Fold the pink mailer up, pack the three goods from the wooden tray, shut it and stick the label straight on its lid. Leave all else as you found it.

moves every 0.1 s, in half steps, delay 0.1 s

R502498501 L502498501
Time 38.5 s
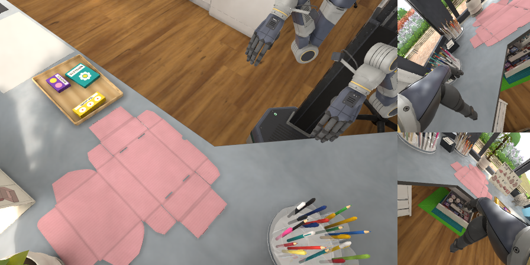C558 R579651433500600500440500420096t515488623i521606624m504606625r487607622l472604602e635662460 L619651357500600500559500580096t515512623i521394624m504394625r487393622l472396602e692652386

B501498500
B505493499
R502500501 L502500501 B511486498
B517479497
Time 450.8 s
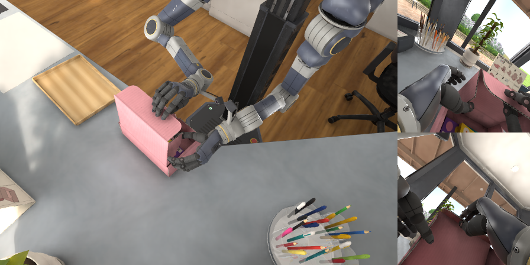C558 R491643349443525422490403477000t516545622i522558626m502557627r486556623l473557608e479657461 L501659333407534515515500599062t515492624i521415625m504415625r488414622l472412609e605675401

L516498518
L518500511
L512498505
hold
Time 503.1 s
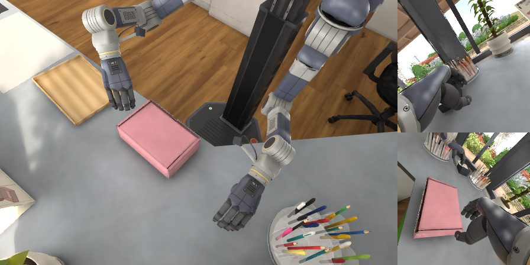C558 R459658374505599491543489410045t515517625i521577626m504577626r487577622l472579609e467644464 L536669285463582456543557570030t515476624i521431626m504430626r488430622l473428609e596674390

R465498512503474503500 L530518474473480494500
R468498512503476500500 L530518474473480494500
R483498507503486500500 L529520475472480493500
L530520474473480494500
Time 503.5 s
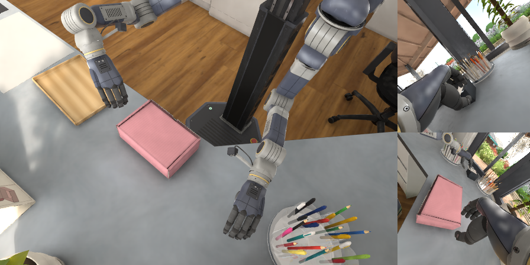C558 R452658376506600494557491418045t515517625i521577626m504577626r487577622l472579609e463639461 L543673278475572436536569563030t515476624i521431626m504430626r488430622l473428609e599675395

L527518479476484494500
R501498502500500500500 L523510480479486494500
L520508480480486496500
L516504478483488496500
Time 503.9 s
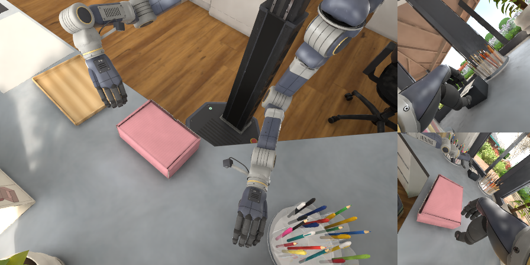C558 R452657376506600494557492419045t515517625i521577626m504577626r487577622l472579609e463639461 L549676272487560421532578554030t515476624i521431626m504430626r488430622l473428609e594674398

L511512485488490495500
L514516488489492496500e417474515
L513516491489492496500
L520516483489490496500e437474492
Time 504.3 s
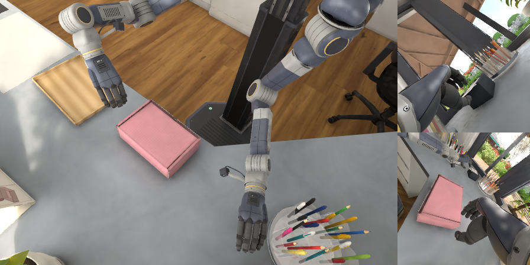C558 R452657376506600494557492419045t515517625i521577626m504577626r487577622l472579609e463638461 L551678270493553416531581549030t515476624i521431626m504430626r488430622l473428609e577669401

R503500500 L526516475487488498500
L520510480490492498500
L509502492
hold
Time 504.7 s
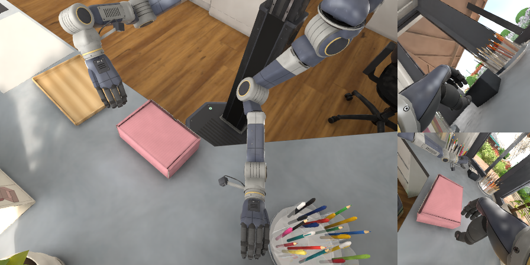C558 R452658376506600494557492418045t515517625i521577626m504577626r487577622l472579609e463639461 L554680265498548412530584545030t515476624i521431626m504430626r488430622l473428609e571666398

hold
hold
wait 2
R503498500 L504500502
hold
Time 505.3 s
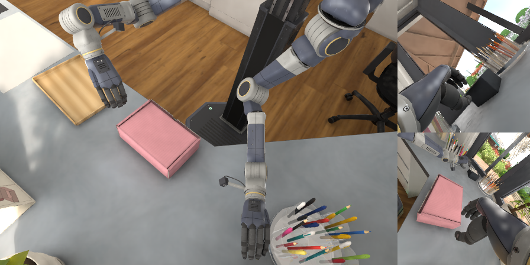C558 R452658376506600494557492418045t515517625i521577626m504577626r487577622l472579609e463639461 L555680266498548412530584545030t515476624i521431626m504430626r488430622l473428609e571666398

hold
R503498500
hold
L500498494
L499498474
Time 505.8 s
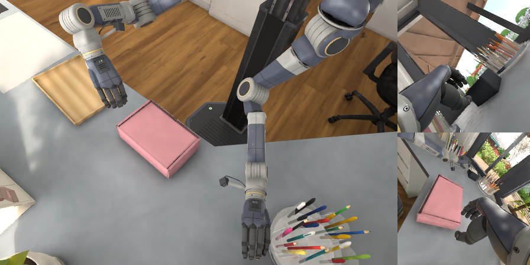C558 R452658376506600494557492418045t515517625i521577626m504577626r487577622l472579609e463639461 L555680265498548412530584545030t515476624i521431626m504430626r488430622l473428609e571666397

L498498459
L497498454
L496500456
L494500457
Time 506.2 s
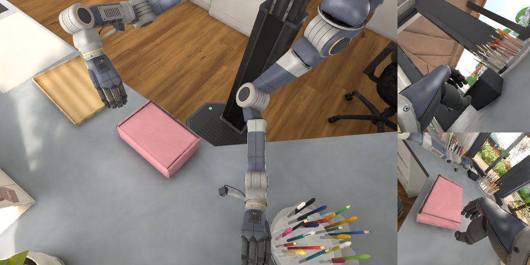C558 R452658376506600494557492418045t515517625i521577626m504577626r487577622l472579609e463639461 L554680255498548412530584545030t515476624i521431626m504430626r488430622l473428609e568663387

L497500466
L500500484
hold
hold
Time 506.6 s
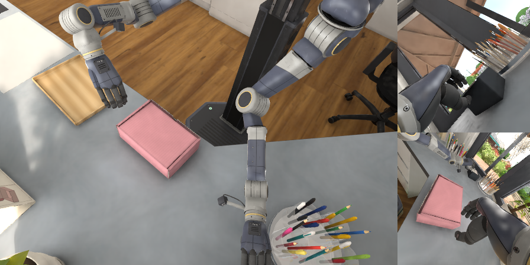C558 R452658376506600494557492418045t515517625i521577626m504577626r487577622l472579609e463639461 L553681250498548412530584545030t515476624i521431626m504430626r488430622l473428609e567661382

L501498502
L501498502501498502500t500495500i500506500m500505500r500506500l500505500
L500498500
L500496500500500500500i500506500m500506500r500506500l500505500
Lt500496500i500506500m500506500r500506500l500505500
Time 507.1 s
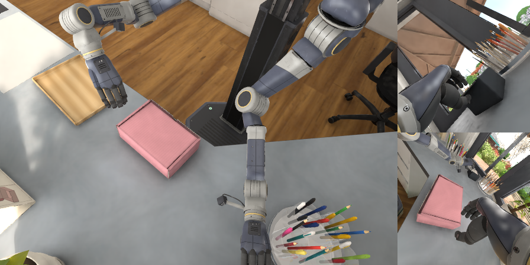C558 R452658376506600494557492418045t515517625i521577626m504577626r487577622l472579609e463639461 L552680250499548412530584546020t515471624i521436626m504435626r488436622l473433609e567661382

L503498500t500496500i500506500m499506500r500506500l500505500
Lt500496500i500506500m499506500r500506500l500505500
Lt500496500i500506500m500506500r500506500l500505500
Lt500496500i500506500m500506500r500506500l500505500
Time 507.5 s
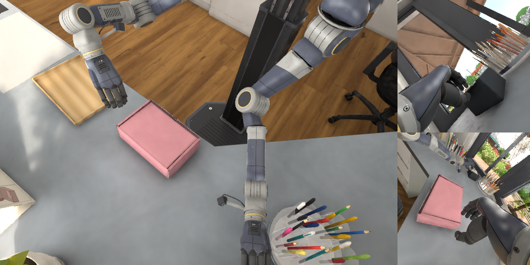C558 R452658376506600494557492418045t515517625i521577626m504577626r487577622l472579609e463639461 L553680250499548412530584546010t515467624i521443626m504442626r488442622l473438609e567661382

Lt500496500i500506499m500506499r500506499l500505500
Lt500495500i500502499m500505499l500505500
Lt500498499i500504498m500501499r500506500l500508500
Lt500495498i499506498m500500499r500504500l500507500
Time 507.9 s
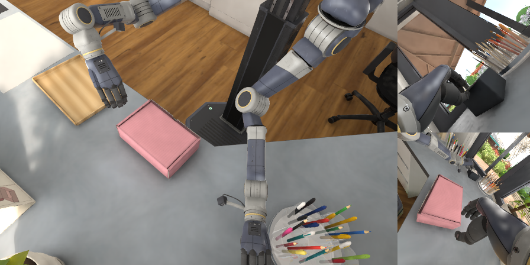C558 R452657376506600494557492418045t515517625i521577626m504577626r487577622l472579609e463639461 L553680250498548412530584545001t515463624i521445626m504449625r488450622l472446609e567661382

Lt501492497i499509497m500501499
Lt501492497
Li499510497r500501500
L501500502m500502500
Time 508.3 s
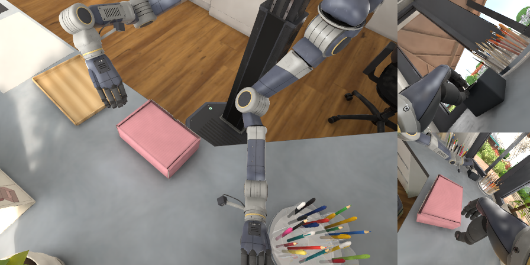C558 R452658376506600494557492418045t515517625i521577626m504577626r487577622l472579609e463639461 L553680250498548412530584545000t515461623i521446626m504449624r488453621l473451609e567661381

L500494500
L499488498m501502499
L499484496t501493498
L499482496t501492498r500502499
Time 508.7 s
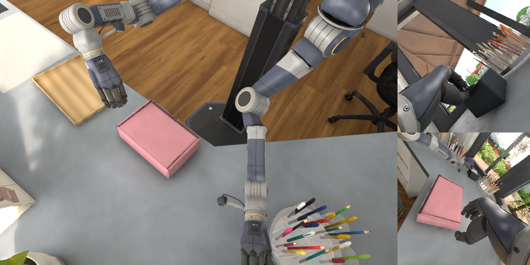C558 R452658376506600494557492418045t515517625i521577626m504577626r487577622l472579609e463639461 L552678250498548412530584546000t515461623i520449625m504450624r487453622l473451609e567661381

L500480497i500505498
L500480497
L499484496
L499486496t501494498i500504499r501502499
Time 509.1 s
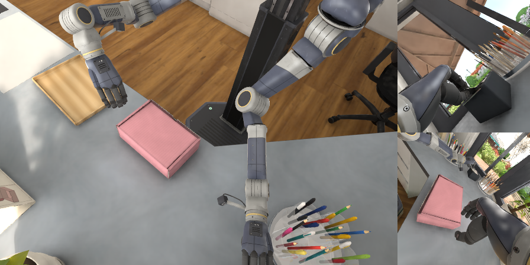C558 R452658376506600494557492418045t515517625i521577626m504577626r487577622l472579609e463639461 L552675249498548412530584546000t515460623i521450625m505450624r487454621l473451609e567661381

Lt501496499i500504499
hold
hold
Lt500499500i499502499m499499501r500499500
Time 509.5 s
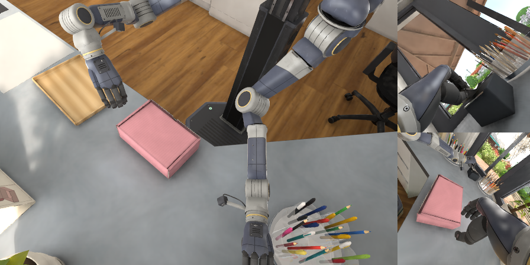C558 R452657376506600494557492418045t515517625i521577626m504577626r487577622l472579609e463639461 L551673248499548412530584546000t515461624i521450626m505450624r488454621l473451609e567661381

hold
hold
Lt501498499
Lt501497499i500503499m500501500
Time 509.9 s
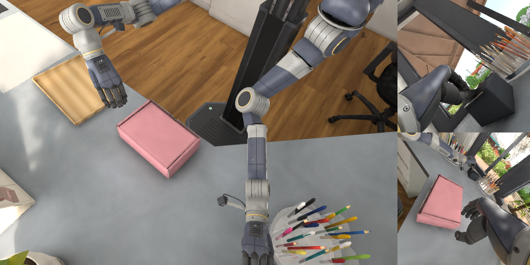C558 R452658376506600494557492418045t515517625i521577626m504577626r487577622l472579609e463639461 L551673248499548412530584546000t515462624i521450625m504450625r488453621l473451609e567661381

L501494502
L498482504
L498472507
L501468510
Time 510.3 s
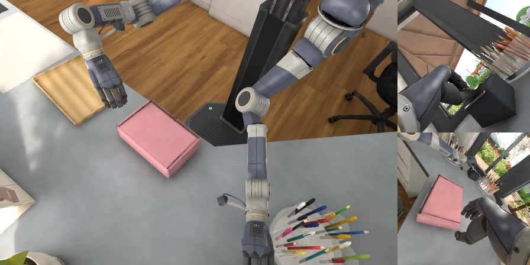C558 R452658376506600494557492418045t515517625i521577626m504577626r487577622l472579609e463639461 L551671249498548412530584546000t515461624i521450625m504450625r488453621l473451609e567661382

L502470511
L499472511
L495472512
L496474514
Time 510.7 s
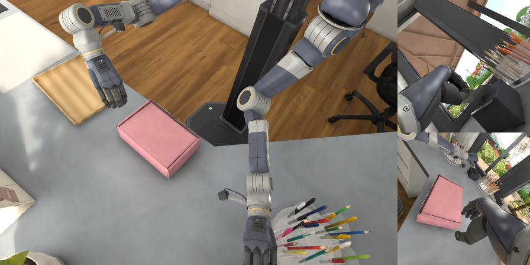C558 R452657376506600494557492418045t515517625i521577626m504577626r487577622l472579609e463639461 L550665251499548412530584546000t515461624i521450625m504450625r488453621l473451609e569663384

L495476515
L492482518
L489486521
L489488523
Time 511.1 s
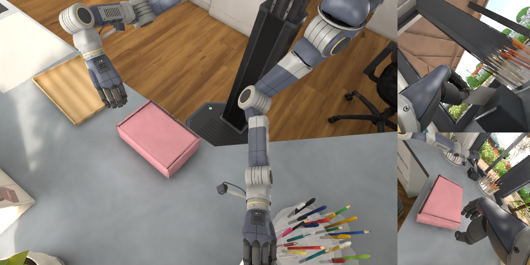C558 R452658376506600494557492418045t515517625i521577626m504577626r487577622l472579609e463639461 L548660255498548412530584546000t515461624i521450625m504450625r488453621l473451609e570664388

L492488521
L498494513
hold
hold
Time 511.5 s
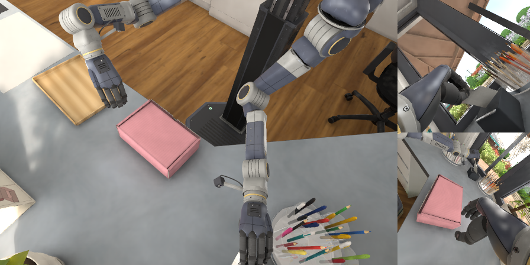C558 R452658376506600494557492418045t515517625i521577626m504577626r487577622l472579609e463639461 L546659258499548412530584546000t515461624i521450625m504450625r488453621l473451609e569665390

L496480514500502500500
L491462529499504498500
L488456535499504498500
L486462536499504498500
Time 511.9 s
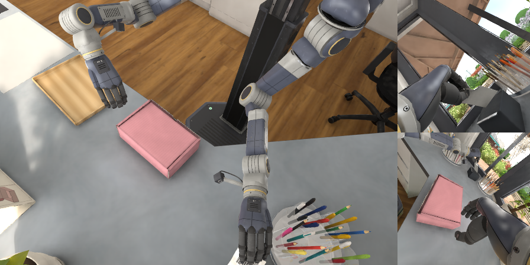C558 R452658376506600494557492418045t515517625i521577626m504577626r487577622l472579609e463639461 L545654262497548412531584545000t515461624i521450625m504450625r488453621l473451609e576668392

L482472540499504498500
L477480544497504500500e508506525
L476490545497504500500
L475498544499504498500
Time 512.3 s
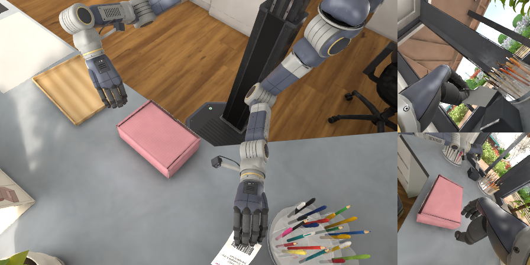C558 R452658376506600494557492418045t515517625i521577626m504577626r487577622l472579609e463639461 L540648271495547412533584542000t515461624i521450625m504450625r488453621l473451609e579670397

L476500545
L476498548499502498500
L474496549499504498500t501496499e496496538
L477496550
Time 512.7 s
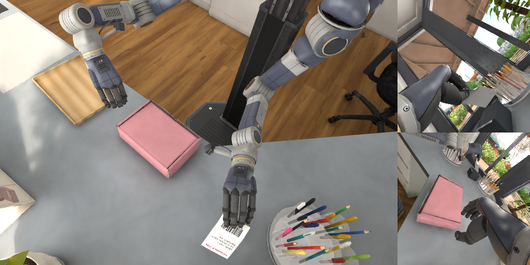C558 R452658376506600494557492418045t515517625i521577626m504577626r487577622l472579609e463639461 L534648281493546411535584541000t515461624i521450625m504450625r488453621l473451609e578669406

L480496550499502498500
L478496548499504498500
L477498547500504497500
L474498549
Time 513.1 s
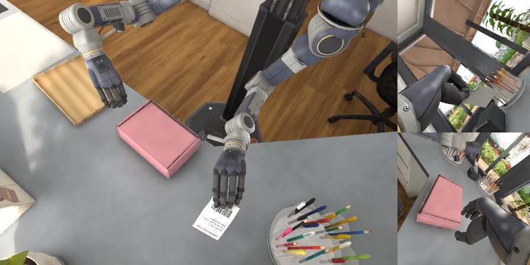C558 R452658376506600494557492418045t515517625i521577626m504577626r487577622l472579609e463639461 L528647292491545411537584539000t515461624i521450625m504450625r488453621l473451609e583671411

L474498552499504498500
L475498551e525506510
L478496548499502498500
L477496547499504498500
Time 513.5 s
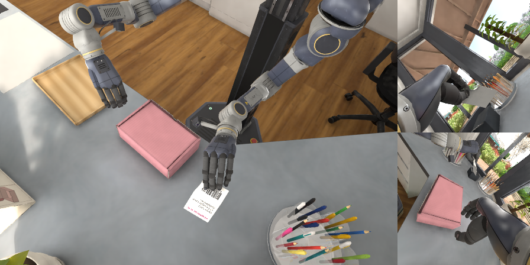C558 R452658376506600494557492418045t515517625i521577626m504577626r487577622l472579609e463639461 L522647303490544411539584537000t515461624i521450625m504450625r488453621l473451609e589672413

L477496547
L477494547499504498500
L476496548e504498510
L473498548499504498500
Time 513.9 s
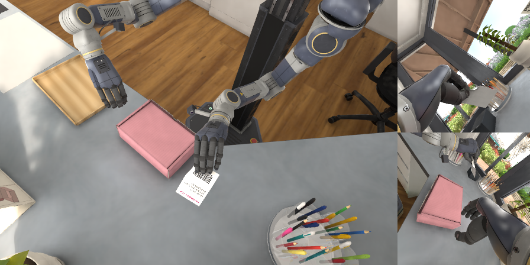C558 R452658376506600494557492418045t515517625i521577626m504577626r487577622l472579609e463639461 L516646314488543411541584535000t515461624i521450625m504450625r488453621l473451609e593673414

L470500548
L472502546499504498500
L470504545499504498500
L472506544499504498500
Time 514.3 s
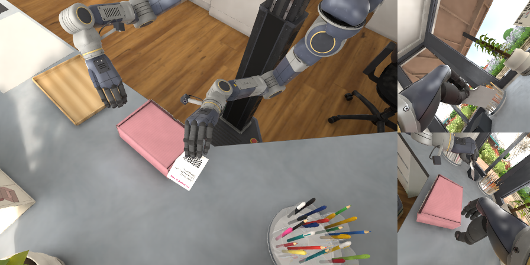C558 R452658376506600494557492418045t515517625i521577626m504577626r487577622l472579609e463639461 L508646326486542411543584533000t515461624i521450625m504450625r488453621l473451609e593672415

L473506545499504498500
L473506545500504497500e493496514
L472502546499504498500
L470502545499504498500
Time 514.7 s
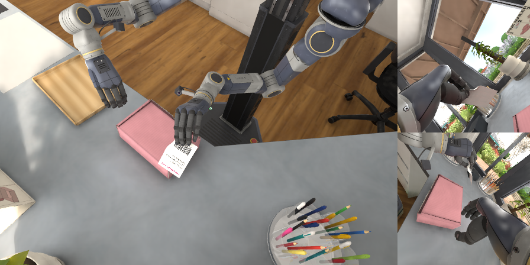C558 R452658376506600494557492418045t515517625i521577626m504577626r487577622l472579609e463639461 L502647334484542411545583531000t515461624i521450625m504450625r488453621l473451609e593672417

L469502543499506498500
L469504543499506498500
L469504543499504498500e483492520
L470504545499504498500
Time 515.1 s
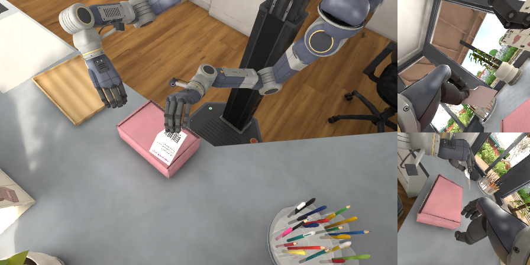C558 R452658376506600494557492418045t515517625i521577626m504577626r487577622l472579609e463639461 L494648345481541411548583528000t515461624i521450625m504450625r488453621l473451609e590671420

L470504545499504498500
L469504543499504498500
L469504543499504498500
L472502546499504498500
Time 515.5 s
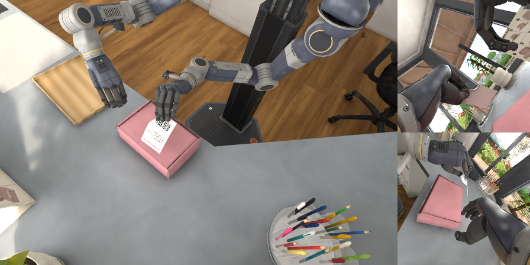C558 R452658376506600494557492418045t515517625i521577626m504577626r487577622l472579609e463639461 L486649355479540411550583525000t515461624i521450625m504450625r488453621l473451609e586669422

L473502545499504498500e483488517
L473502542499504498500
L484502525
L498500507500502500500
